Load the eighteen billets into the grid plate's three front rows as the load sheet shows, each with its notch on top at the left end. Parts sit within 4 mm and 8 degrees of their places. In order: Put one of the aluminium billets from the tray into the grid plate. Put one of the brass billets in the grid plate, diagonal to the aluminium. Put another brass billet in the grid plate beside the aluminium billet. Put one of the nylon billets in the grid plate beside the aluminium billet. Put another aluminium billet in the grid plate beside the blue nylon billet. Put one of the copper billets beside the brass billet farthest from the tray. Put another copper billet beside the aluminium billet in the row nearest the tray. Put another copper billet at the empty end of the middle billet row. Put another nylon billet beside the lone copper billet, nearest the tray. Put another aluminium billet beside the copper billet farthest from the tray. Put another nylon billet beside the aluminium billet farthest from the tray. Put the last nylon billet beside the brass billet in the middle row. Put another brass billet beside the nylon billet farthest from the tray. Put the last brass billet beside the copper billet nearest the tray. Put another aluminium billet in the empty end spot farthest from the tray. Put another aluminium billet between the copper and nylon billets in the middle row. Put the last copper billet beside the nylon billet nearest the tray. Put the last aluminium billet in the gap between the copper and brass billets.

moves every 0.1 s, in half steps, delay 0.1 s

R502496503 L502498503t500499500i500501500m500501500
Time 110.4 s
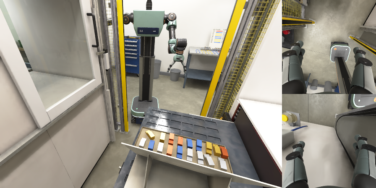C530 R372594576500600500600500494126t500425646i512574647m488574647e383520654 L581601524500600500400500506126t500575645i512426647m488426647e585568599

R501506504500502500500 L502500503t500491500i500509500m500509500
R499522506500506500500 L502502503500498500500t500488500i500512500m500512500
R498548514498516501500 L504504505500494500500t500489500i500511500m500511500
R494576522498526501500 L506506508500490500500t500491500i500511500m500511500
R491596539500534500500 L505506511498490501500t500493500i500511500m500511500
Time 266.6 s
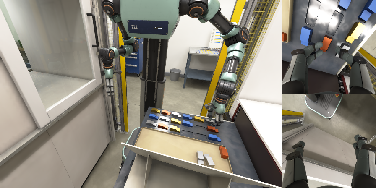C530 R449607448499600500521500402126t500425646i512574647m488574647e482550520 L608636391500600500473500596032t500525646i512476647m488476646e634531450

L444498390500422500500
L447498390500422500500
L448498392499422498500
L444498390499422498500
L446498393499424498500
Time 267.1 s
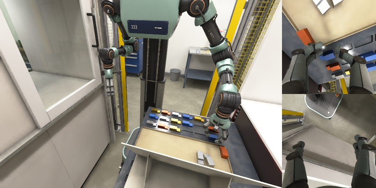C530 R449607448499600500521500402126t500425646i512574647m488574647e482550520 L595636364500600500418499558032t500525646i512476647m488476646e611551433

L452496404499432498500
L458496419499442498500
L470502442497458500500
L482506466498474501500
L493508488500488500500
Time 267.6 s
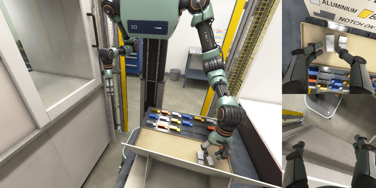C530 R449607448500600500521500402126t500425646i512574647m488574647e482550520 L584637342500600500400500509032t500525646i512476647m488476646e595555416

L498508497
hold
L501502502
hold
hold
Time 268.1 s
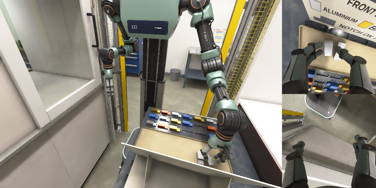C530 R449607448500600500521500402126t500425646i512574647m488574647e482550520 L584639340500600500400500505032t500525646i512476647m488476646e594556415

hold
hold
hold
L501498504
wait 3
L501510502499498498500
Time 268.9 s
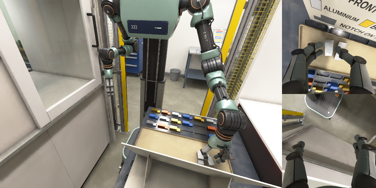C530 R449607448500600500521500402126t500425646i512574647m488574647e482550520 L584639341500600500400500505032t500525646i512476647m488476646e594556415

L503524500
L501526502
L501520502
L501508502498500501500
hold
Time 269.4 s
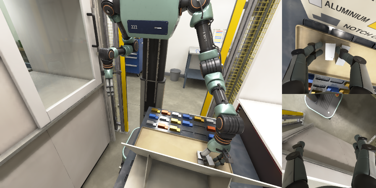C530 R449607448500600500521500402126t500425646i512574647m488574647e482550520 L585645341500600500400500504032t500525646i512476647m488476646e592556414

hold
hold
Lt500495500i500505500m500505500
hold
Lt500494500
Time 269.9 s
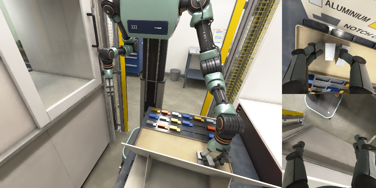C530 R449607448500600500521500402126t500425646i512574647m488574647e482550520 L585645341500600500400500504025t500521646i512480647m488480646e592556414

Lt500495500i500505500m500505500
Lt500495498i500503499m500503499
Lt500486494i500511496m500510496
Lt500478489i500517493m500516493
L498498501t500480491i500516494m500515494
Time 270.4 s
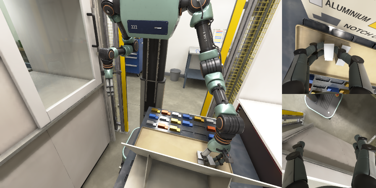C530 R449607448500600500521500402126t500425646i512574647m488574647e482550520 L585645341500600500400500504020t500518645i512481646m488482646e592556414

L498490501t500480491i500516494
L498476501t500480491i500517494m500516494
L500464503t500479491
L500456503
L501460509502506499500
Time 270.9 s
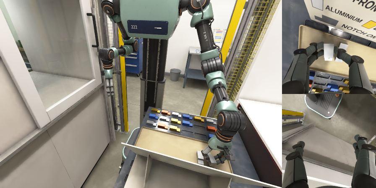C530 R449607448500600500521500402126t500425646i512574647m488574647e482550520 L585638341500600499400500504020t500518645i512481646m488482646e595555416

L503472520500516500500
L506486545500536500500
L512492573500560500500
L514496597500578500500
L515498608500586500500
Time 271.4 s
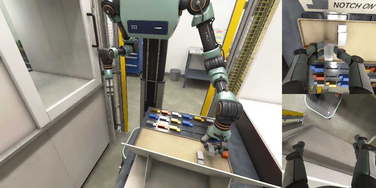C530 R449607448500600500521500402126t500425646i512574647m488574647e482550520 L587635355500600499411501546020t500518645i512481646m488482646e606554430

L517498614503592500500
L517498614502592499500
L517500614500594500500
L514500611501594502500
L514498604503588500500
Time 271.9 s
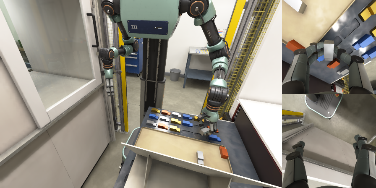C530 R449607448500600500521500402126t500425646i512574647m488574647e482550520 L592635386500600499479501598020t500518645i512481646m488482646e622543452

L514498594502578499500
L510506575500562500500
L505520548500540500500
L503530525503522500500
L500534510
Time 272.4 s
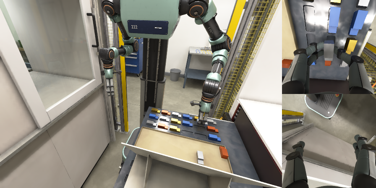C530 R449607448500600500521500402126t500425646i512574647m488574647e482550520 L594639404500600500529500596020t500518645i512481646m488482646e625537463

L498528501
L497520500
L500510500t500480491
hold
hold
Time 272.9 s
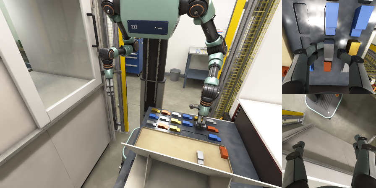C530 R449607448500600500521500402126t500425646i512574647m488574647e482550520 L594644404500600501529499596020t500518645i512481646m488482646e621541464

hold
L498498501499500498500
hold
L497502502498504501500
L496506501498508501500
L497510502
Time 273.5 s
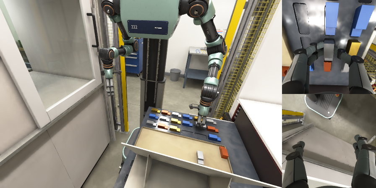C530 R449607448500600500521500402126t500425646i512574647m488574647e482550520 L594644404500600500531501595020t500518645i512481646m488482646e620541464

L498512501
L498510501
L498508501
hold
hold
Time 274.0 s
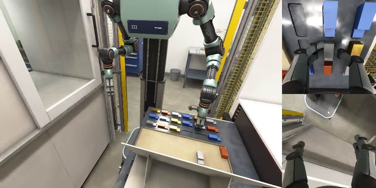C530 R449607448500600500521500402126t500425646i512574647m488574647e482550520 L594648404500600500533501595020t500518645i512481646m488482646e618543465

L500502500t500485494i500513495m500512496
Lt500495499i500505499m500504499
L499500498t500501500i500499500m500499500
L499496498t500502500i500498500m500498500
L499482498t500503499i500496500m500497500
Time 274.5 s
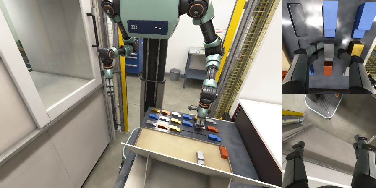C530 R449607448500600500521500402126t500425646i512574647m488574647e482550520 L594647404500600499533501594024t500521645i512480646m488480646e618543464

L500466500m500497500
L500456500
L499456498500498500500t500502500m500498500
L502464489500488500500t500502501i500499500
L507478472500474500500m500499500
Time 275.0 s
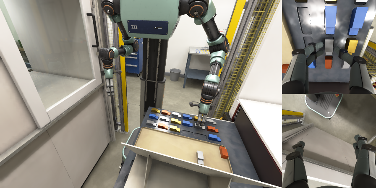C530 R449607448500600500521500402126t500425646i512574647m488574647e482550520 L594638403500600499531501595029t500523645i512477646m488478646e626537462

L514490445500450500500
L521496417500426500500t500501500
L526498399500410500500m500499500
L530498392500404500500
L531498390500400500500
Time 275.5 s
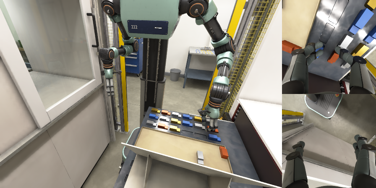C530 R449607448500600500521500402126t500425646i512574647m488574647e482550520 L600636383500600499470501595032t500525645i512476646m488477646e625541446

L531498393500402500500
L526498404500410500500
L521498420499424498500
L515500442499446498500
L508506467497468500500
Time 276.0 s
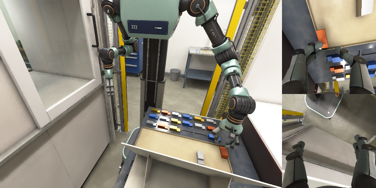C530 R449607448500600500521500402126t500425646i512574647m488574647e482550520 L607637356500600501408500539032t500525645i512476646m488476646e617547428

L503508488497484500500
L500508497
L498504501
L500502503
hold
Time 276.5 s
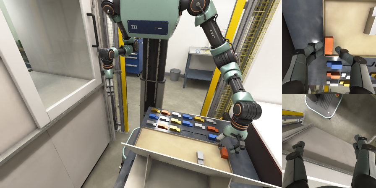C530 R449607448500600500521500402126t500425646i512574647m488574647e482550520 L608639354500600499406500533032t500525645i512476646m488476646e615548427

hold
hold
L498512501
L498526501
L500524500
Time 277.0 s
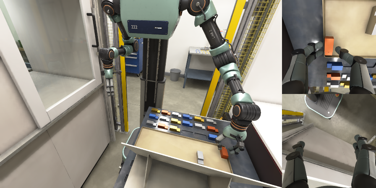C530 R449607448500600500521500402126t500425646i512574647m488574647e482550520 L608643354500600500406500533032t500525645i512476646m488476646e613549426

L500516500
L498506501
hold
hold
Lt500496500i500504500m500503500
Li500505500m500504500
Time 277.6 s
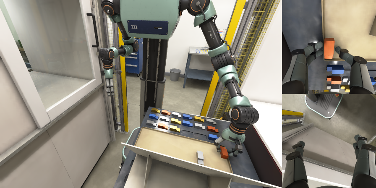C530 R449607448500600500521500402126t500425646i512574647m488574647e482550520 L608644354500600499406500533031t500525645i512477646m488476646e611550425

Lt500496500
Lt500496500i500505500m500504500
Lt500496500i500501500m500504500
Lt500501500m500504500
Lt500496499i500504499m500502500
Lt500486495i500512496m500509497
Lt500477490i500518493m500516494
Lt500477489i500518493m500517493
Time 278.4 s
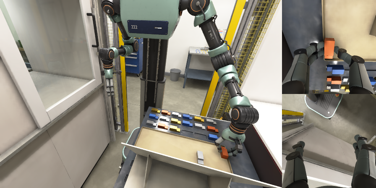C530 R449607448500600500521500402126t500425646i512574647m488574647e482550520 L608644354500600499406500533020t500519645i512482646m488482646e611550425

L498494501t500478490i500519493
L498482501502500499500t500480491i500518493m500516494
L498468501
L498460501t500481492
L498456504500502500500i500517494
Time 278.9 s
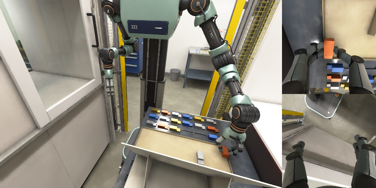C530 R449607448500600500521500402126t500425646i512574647m488574647e482550520 L608640354501600500406500533020t500518645i512482646m488482646e614548426

L495464511500512500500
L488478521500526500500
L478490538500550500500
L469494555501572502500
L462496567501588502500
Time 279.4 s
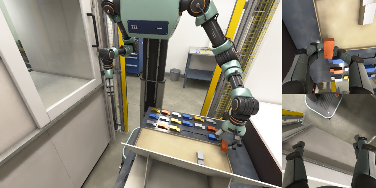C530 R449607448500600500521500402126t500425646i512574647m488574647e482550520 L605635360500600500419500559020t500518645i512482646m488482646e620545433

L460496571500594500500t500482492m500515494
L458496575500598500500i500516494
L459496572500598500500
L463496564500588500500
L467500556503576500500
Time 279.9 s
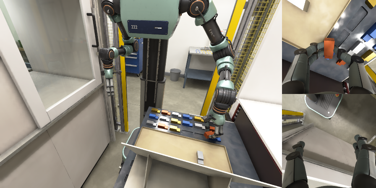C530 R449607448500600500521500402126t500425646i512574647m488574647e482550520 L594635379500600499495501600020t500518645i512482646m488482646e622544448

L478512538503552500500
L486524525500532500500
L494530512500516500500
L498530504
L497520500
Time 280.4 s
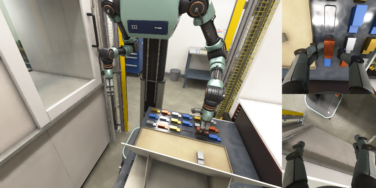C530 R449607448500600500521500402126t500425646i512574647m488574647e482550520 L590640387500600500531500595020t500518645i512482646m488482646e616548453

L497510500
L498504501
hold
hold
hold
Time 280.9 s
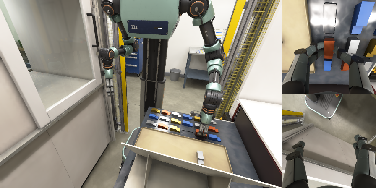C530 R449607448500600500521500402126t500425646i512574647m488574647e482550520 L590643387500600500531500595020t500518645i512482646m488482646e614549453

hold
hold
L499496498
hold
hold
L498498501
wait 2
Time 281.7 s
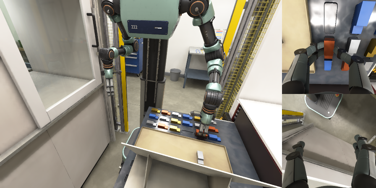C530 R449607448500600500521500402126t500425646i512574647m488574647e482550520 L590644386500600500531500595020t500518645i512482646m488482646e614549453

L497504502
L497512502
L497514502
L498512501
hold
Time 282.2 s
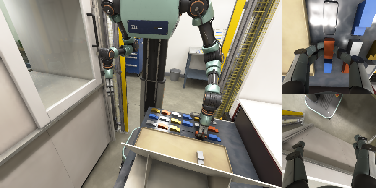C530 R449607448500600500521500402126t500425646i512574647m488574647e482550520 L590647386500600500531500595020t500519645i512482646m488482646e612551453

hold
hold
L498502501t500485495i500513496m500512496
Lt500495499i500504499m500504499
Lt500501500i500499500m500499500
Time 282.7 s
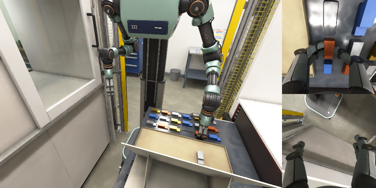C530 R449607448500600500521500402126t500425646i512574647m488574647e482550520 L590647386500600500531500595021t500520645i512482646m488482646e612551453

L500496500t500502500i500498500m500498500
L498484501t500503500i500497500m500497500
L498470501i500497500m500497500
L498458501t500502499
L497456500500502500500t500502500i500497500m500498500
L496466491500512500500
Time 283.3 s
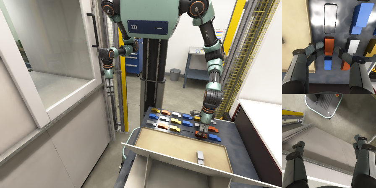C530 R449607448500600500521500402126t500425646i512574647m488574647e482550520 L590640386500600500531500595028t500523645i512478647m488478646e617547453

L492480479500524500500m500499500
L483490456500548500500t500501500m500499500
L475496439500572500500
L468498426500586500500
L465498419500594500500
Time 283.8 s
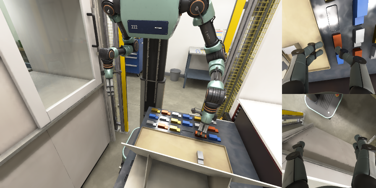C530 R449607448500600500521500402126t500425646i512574647m488574647e482550520 L586637375500600500568500573032t500525645i512476647m488477646e610553444

L467498418499596498500
L467498418499596498500
L470498428500588500500
L473498440500574500500
L482502459499552498500
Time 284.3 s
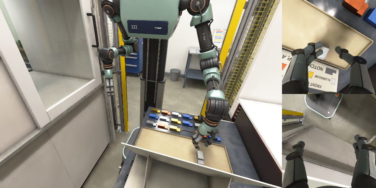C530 R449607448500600500521500402126t500425646i512574647m488574647e482550520 L576637352500600500599500490032t500525645i512476647m488476646e595558427

L489506475499532498500
L496508491498514501500
L499508498
L501504502
L500502503
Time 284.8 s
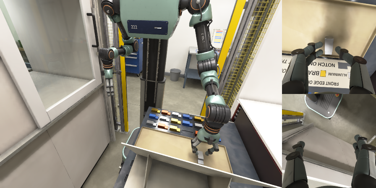C530 R449607448500600500521500402126t500425646i512574647m488574647e482550520 L575639349500600500597500475032t500525645i512476647m488476646e592559423

hold
hold
hold
L500512500
L501524502
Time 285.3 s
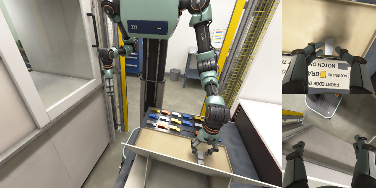C530 R449607448500600500521500402126t500425646i512574647m488574647e482550520 L575641349500600500597500476032t500525645i512476647m488476646e592559423

L500524503
L498520501
hold
hold
L500498503
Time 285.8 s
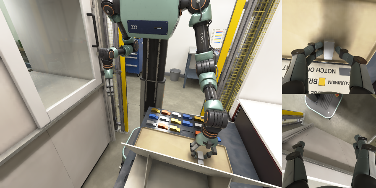C530 R449607448500600500521500402126t500425646i512574647m488574647e482550520 L575645349500600500597500476032t500525645i512476647m488476646e590559422

hold
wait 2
Lt500495500i500505500m500505500
hold
Li500505500
Lt500496500i500505500m500505500
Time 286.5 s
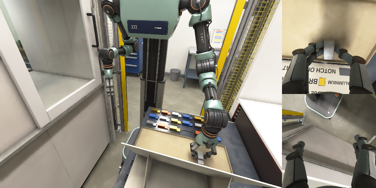C530 R449607448500600500521500402126t500425646i512574647m488574647e482550520 L575645349500600500597500476023t500521646i512480647m488480647e590559422

Lt500496499i500503499m500503499
Lt500486494i500511496m500510496
Lt500477489i500517493m500517493
hold
L500488500i500517493m500517493
L500474500502500499500t500478490i500518493m500518493
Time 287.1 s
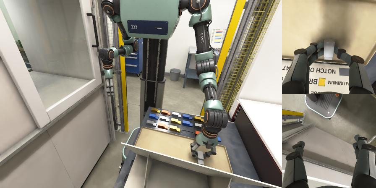C530 R449607448500600500521500402126t500425646i512574647m488574647e482550520 L575645349500600500597500476020t500518644i512482646m488482646e590559422

L500464503
L500458503
L499460508500494500500
L499472518500484500500
L497484537500464500500
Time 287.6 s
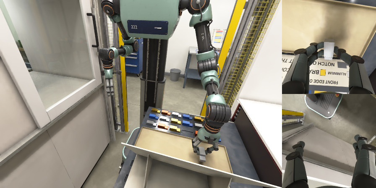C530 R449607448500600500521500402126t500425646i512574647m488574647e482550520 L575635350500600500598500481020t500518644i512482646m488482646e594559425

L496492562500440500500
L493498582499420498500
L493498595499408498500
L492498598498404501500
L494498596498404501500
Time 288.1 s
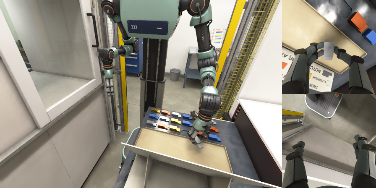C530 R449607448500600500521500402126t500425646i512574647m488574647e482550520 L574635369501600500589499545020t500518644i512482646m488482646e600558445

L493498589500410500500
L493498579501418502500
L495508561501436502500
L496522542500456500500
L498532524500476500500
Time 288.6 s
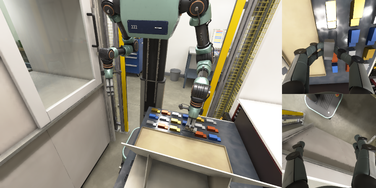C530 R449607448500600500521500402126t500425646i512574647m488574647e482550520 L573636390500600500536500593020t500518644i512482646m488482646e602555461

L499534508
L500530503
L500518500
L500510500
hold
